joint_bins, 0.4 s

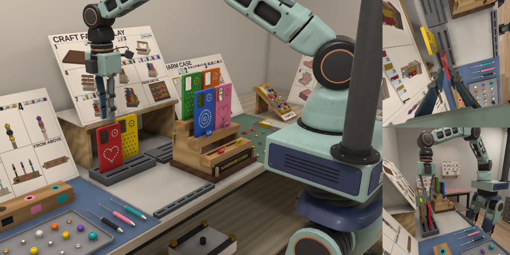R joints -25 52 -13 65 11 65 102, 629 197 212, 0 -1 -100, -100 0 0, 18. Torso joints 440. Base. Camera -320 854 575, 64 -69 -34, -73 -68 0

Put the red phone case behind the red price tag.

128 132 128 127 129 125 128 33 128 128 128 128
